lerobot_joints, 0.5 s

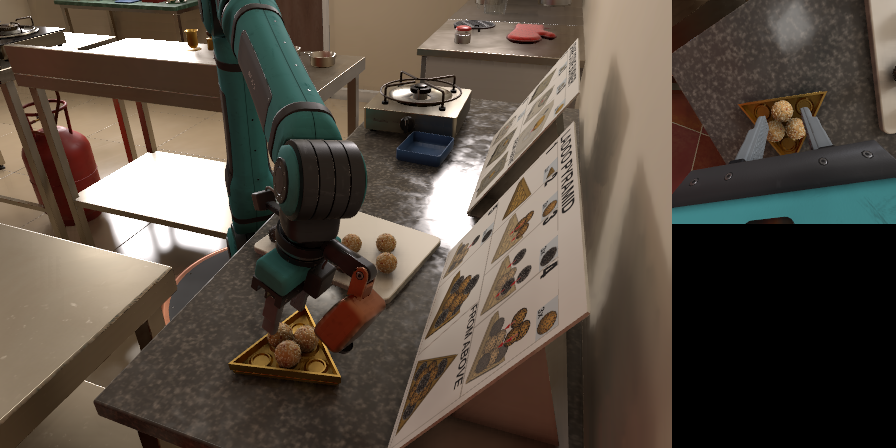R joints -4 2 104 -11 87 -34, 627 -3 68, -20 -20 -96, -65 76 -3, 46. Camera 1147 -57 528, -82 20 -53, 25 97 -2
{"j1.pos": -3.9, "j2.pos": 2.4, "j3.pos": 103.6, "j4.pos": -10.9, "j5.pos": 86.5, "j6.pos": -34.3, "grip.pos": 42}

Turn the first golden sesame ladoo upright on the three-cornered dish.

{"j1.pos": -3.4, "j2.pos": 2.7, "j3.pos": 106.6, "j4.pos": -11.5, "j5.pos": 82.8, "j6.pos": -35.7, "grip.pos": 42}
